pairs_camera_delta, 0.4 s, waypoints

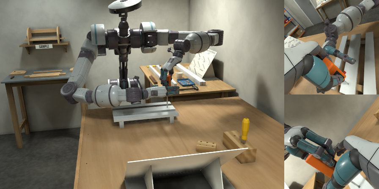R 156 -42 1726, 49 -17 85, 87 13 -48, 119, tips 21 -14 152, 30 130 154, 6 130 155. L 162 -73 1717, 2 94 34, 67 -27 69, 31, tips 38 -32 152, 28 -89 155, 5 -79 152. Base. Camera 1496, -3 -95 -31

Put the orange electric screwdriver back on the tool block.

R: position x=-60 y=+12 z=-70 rotation rx=-0.9 ry=+1.0 rz=+1.5 thumb thumb_x=+0 thumb_y=+0 thumb_z=+0 index index_x=+0 index_y=-1 index_z=+0 middle middle_x=+0 middle_y=+0 middle_z=+0 | L: position x=+0 y=+1 z=+0 rotation rx=+0.1 ry=+0.6 rz=+0.1 grip=-15 thumb thumb_x=-8 thumb_y=-37 thumb_z=-14 index index_x=+1 index_y=+30 index_z=-10 middle middle_x=+1 middle_y=+9 middle_z=-4 | base forward=+0 left=+0 turn_left=+0.0
